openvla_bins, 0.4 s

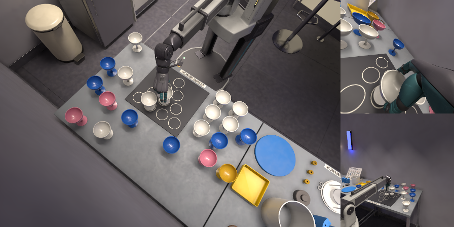R -30 -112 961, -1 36 93, -12 92 -36, 81, tips 15 -1 122, 24 96 121, 6 94 123, -8 28 65, -17 31 56. Base. Camera 981, 5 -34 -94

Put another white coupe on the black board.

127 132 137 128 128 128 227 128 117 128 128 133 127 128 135 128 128 128 128 128 128 128 128 128 128
